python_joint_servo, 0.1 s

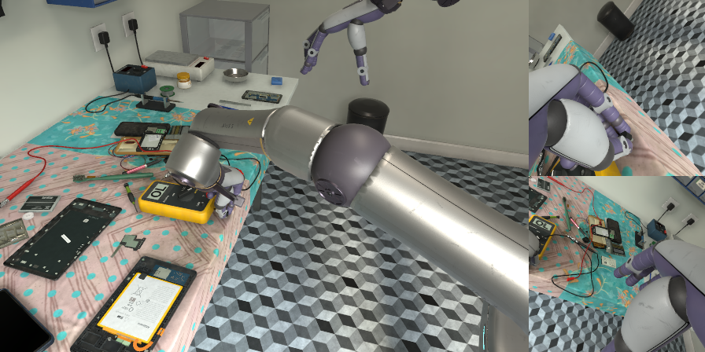R joints -24 16 106 -50 39 51, 539 -155 311, 0 0 -100, 100 2 0, 106, tips 16 -12 136, 28 115 137, 5 116 138, -18 116 134. L joints -9 69 46 20 52 -92, 678 55 21, 18 -1 -98, -10 100 -2, 2, tips 17 -41 137, 23 -61 139, 5 -59 137, -11 -28 78. Camera 287 547 579, 41 -69 -59, -85 -52 3
right.servo_j([-0.425, 0.287, 1.848, -0.879, 0.682, 0.896])
right.gripper.move(0.106)
right.move_thumb(0.016, -0.012, 0.136)
right.move_index(0.028, 0.115, 0.137)
right.move_middle(0.005, 0.116, 0.138)
right.move_ring(-0.018, 0.116, 0.134)
left.servo_j([-0.152, 1.209, 0.797, 0.347, 0.909, -1.602])
left.gripper.move(0.002)
left.move_thumb(0.017, -0.041, 0.137)
left.move_index(0.023, -0.061, 0.139)
left.move_middle(0.005, -0.059, 0.137)
left.move_ring(-0.011, -0.028, 0.078)

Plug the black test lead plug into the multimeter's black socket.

left.servo_j([-0.164, 1.177, 0.792, 0.335, 0.939, -1.573])
left.gripper.move(0.000)
left.move_thumb(0.019, -0.068, 0.126)
left.move_index(0.022, -0.043, 0.132)
left.move_middle(0.005, -0.047, 0.131)
left.move_ring(-0.011, -0.027, 0.073)
